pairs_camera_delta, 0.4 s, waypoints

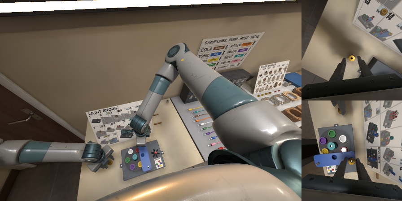R -52 271 658, -1 65 76, -2 -76 65, 35. L -275 409 665, 0 65 76, 56 -63 54, 46. Base. Camera 811, 0 -65 -76

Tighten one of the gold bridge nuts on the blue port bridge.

R: position x=+0 y=+0 z=+0 rotation rx=+0.0 ry=-15.7 rz=-18.7 | L: position x=+0 y=+0 z=+0 rotation rx=+0.0 ry=+0.1 rz=-0.1 | base forward=+0 left=+0 turn_left=+0.0
